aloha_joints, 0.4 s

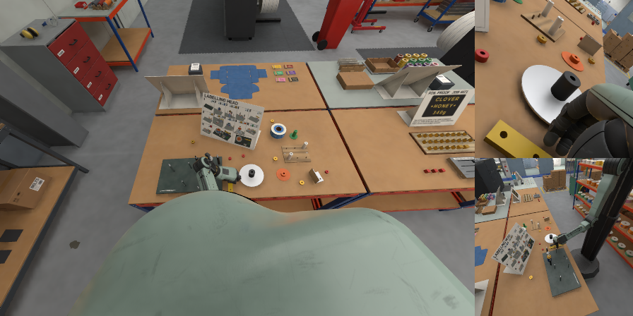R joints 5 6 83 -37 -101 106, 460 -164 23, -2 -3 -100, -41 -91 4, 38, tips 20 28 148, 31 85 150, 8 85 150, -13 48 80. Torso joints 840. Base. Head -26 59. Camera 90 -30 943, 45 -23 -86, -45 -89 0
[0.087, 0.098, 1.451, -0.653, -1.761, 1.845, 0.33, 0.020, 0.028, 0.148, 0.031, 0.085, 0.150, 0.008, 0.085, 0.150, -0.013, 0.048, 0.080, 0.840, 0.000, 0.000, 0.000, -0.462, 1.038]

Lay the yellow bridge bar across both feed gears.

[0.088, 0.100, 1.431, -0.650, -1.746, 1.857, 0.14, 0.019, 0.033, 0.148, 0.031, 0.079, 0.150, 0.008, 0.077, 0.150, -0.013, 0.048, 0.079, 0.839, 0.000, 0.000, 0.000, -0.462, 1.038]
